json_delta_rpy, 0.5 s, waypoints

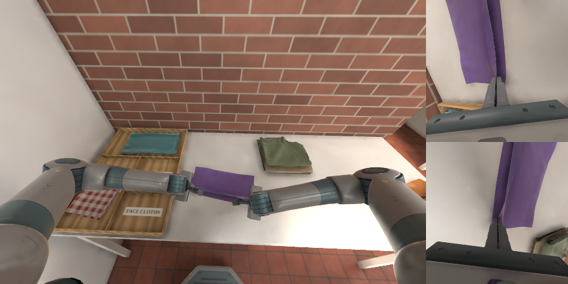R 476 -172 825, 42 -6 -91, 90 -14 42, 1. L 546 133 826, 44 -8 -89, -88 16 -45, 2. Base. Head 2 45. Camera 137 3 1588, 70 2 -71, 3 -100 0

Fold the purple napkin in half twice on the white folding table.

{"right": {"position": {"x": 0.4, "y": -0.1, "z": 0.3}, "rotation": {"roll": -0.1, "pitch": 0.7, "yaw": -0.3}, "grip": 0.00}, "left": {"position": {"x": 0.8, "y": 0.1, "z": 0.2}, "grip": 0.00}, "base": {"forward": 0.2, "left": -0.1, "turn_left": 0.0}}
